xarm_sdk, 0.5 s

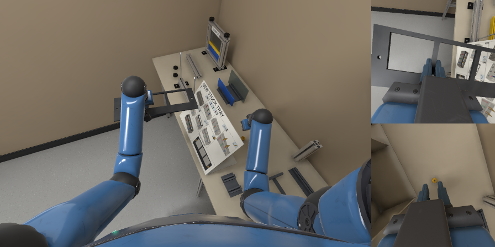R 540 -381 156, 37 -14 -92, 1 -99 15, 25. L 606 127 318, 42 5 -91, 12 -99 0, 12. Base. Camera 99 -8 908, 55 -6 -83, -10 -99 0
right.set_servo_cartesian([540.3, -380.9, 155.8, 170.7, -21.6, 4.2])
right.set_gripper_position(223)
left.set_servo_cartesian([605.9, 126.8, 317.5, -179.8, -25.1, 6.7])
left.set_gripper_position(106)
base.move(0.0, 0.0, 0.0)

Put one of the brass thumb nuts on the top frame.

right.set_servo_cartesian([550.5, -396.2, 112.9, 177.9, -6.8, -9.6])
right.set_gripper_position(431)
left.set_servo_cartesian([606.9, 127.2, 317.9, -180.2, -25.1, 6.9])
left.set_gripper_position(0)
